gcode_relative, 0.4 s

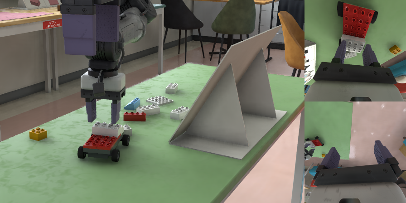R 401 -382 1045, 0 0 -100, 0 -100 0, 94. L 279 48 784, 0 0 -100, -100 -2 0, 46. Base. Camera 602 -986 1151, -19 94 -29, 98 20 2

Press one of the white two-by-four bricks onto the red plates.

T2 G91 G1 X5.8 Y-1.1 Z-1.3 A0.0 B0.0 C0.0 S39.3
